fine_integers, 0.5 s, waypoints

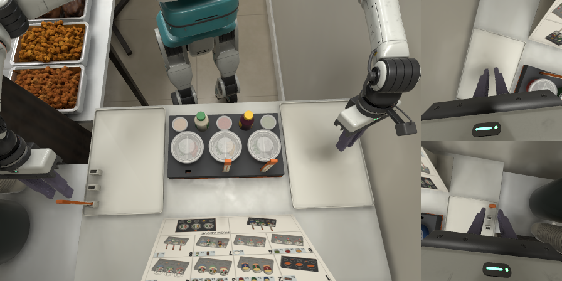R 595 -534 197, 32 -9 -94, -27 -96 0, 36. L 694 240 167, 26 4 -97, 15 -99 0, 16. Camera 762 -165 807, -29 7 -96, 30 95 -2
59459,-53392,19723,30202,-4205,5241,3632,69391,23965,16738,-30862,-2385,-4090,1604

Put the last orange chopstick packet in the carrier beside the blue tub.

61713,-53965,13074,30170,-4212,5377,3632,69377,23973,16746,-30862,-2382,-4091,1604
